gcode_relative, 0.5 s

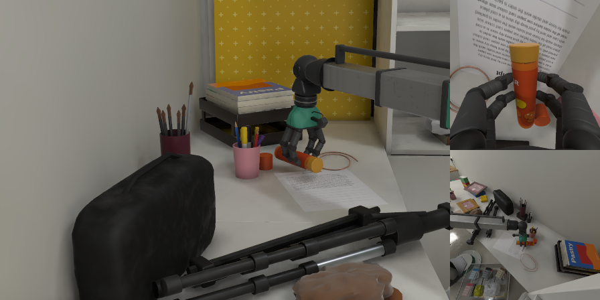R 567 -684 53, 6 -7 -100, 78 62 0, 33, tips 18 -24 146, 18 25 146, -18 25 146, -18 -24 146. Camera 540 1089 592, 13 -95 -28, -99 -12 -3

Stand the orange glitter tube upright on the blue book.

G91 G1 X-0.1 Y0.0 Z7.0 A0.0 B0.0 C0.0 S17.7
